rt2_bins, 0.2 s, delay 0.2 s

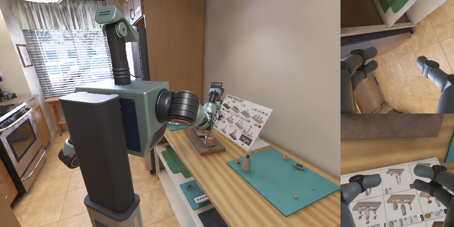R 691 -250 1019, 20 0 -98, 74 65 15, 45, tips 0 -31 130, 12 30 131, -12 30 131. L 458 328 847, 69 12 -72, -71 -8 -70, 60, tips 0 39 145, 12 -38 147, -12 -38 146. Base. Camera -434 -426 1498, 84 40 -37, 42 -91 -5

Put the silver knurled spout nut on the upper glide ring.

0 109 104 125 125 124 133 159 128 127 128 128 129 128 128 130 128 128 128 128 128 128 128 133 128 128 128 128 128 128 128 128 128 128 128 128
